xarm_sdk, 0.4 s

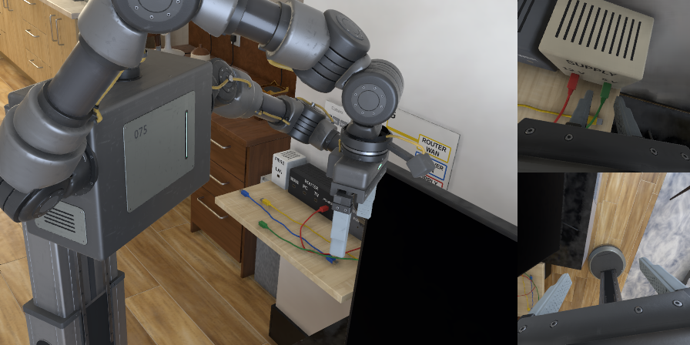R 521 -76 1331, 0 0 -100, 0 -100 0, 110. L 451 618 874, 20 46 -86, 92 -39 0, 35. Base. Camera 700 -788 1781, -38 81 -46, 89 45 6
right.set_servo_cartesian([521.4, -75.8, 1331.3, 179.9, 0.0, 0.0])
right.set_gripper_position(850)
left.set_servo_cartesian([450.8, 618.0, 873.7, 179.9, -30.3, 67.0])
left.set_gripper_position(269)
base.move(0.0, 0.0, 0.0)

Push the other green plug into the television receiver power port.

right.set_servo_cartesian([521.4, -76.1, 1331.5, 180.0, -0.1, 0.0])
left.set_servo_cartesian([402.7, 606.1, 889.0, 179.6, -30.4, 80.5])
left.set_gripper_position(246)
